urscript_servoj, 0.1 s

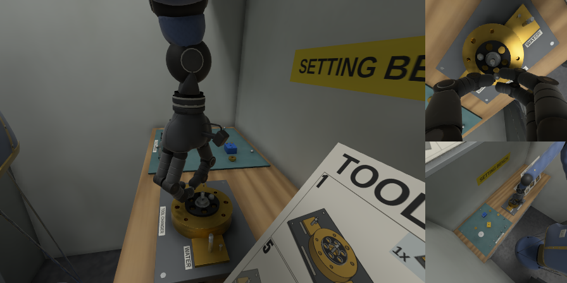R joints 131 55 -132 135 -70 10 -37, 541 -324 71, 0 0 -100, -93 -36 0, 4, tips 0 -15 158, 15 14 160, -15 9 159. Torso joints 617. Camera 394 -649 328, 49 79 -37, 86 -51 5
servoj([2.2867, 0.9584, -2.3062, 2.3626, -1.2178, 0.1828, -0.6484])
rq_move(248)
set_thumb([0.000, -0.015, 0.158])
set_index([0.015, 0.014, 0.160])
set_middle([-0.015, 0.009, 0.159])
set_torso([0.617])

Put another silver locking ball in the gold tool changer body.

servoj([2.2465, 0.9697, -2.2736, 2.3591, -1.2355, 0.1648, -0.6519])
rq_move(252)
set_thumb([0.000, -0.014, 0.157])
set_index([0.015, 0.012, 0.159])
